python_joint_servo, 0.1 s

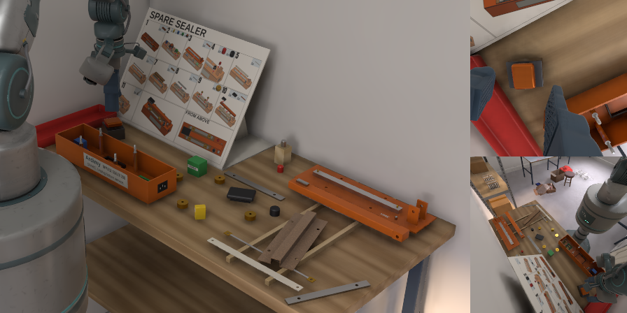R joints -38 47 97 0 36 -107, 483 359 101, 0 0 -100, -58 -82 0, 59. Torso joints 255. Base. Camera -418 -1144 895, 58 67 -47, 77 -64 4
arm.servo_j([-0.668, 0.815, 1.696, 0.006, 0.630, -1.861])
arm.gripper.move(0.059)
torso.move(0.255)
base.move(0.000, 0.000, 0.000)

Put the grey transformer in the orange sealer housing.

arm.servo_j([-0.664, 0.834, 1.673, 0.010, 0.628, -2.026])
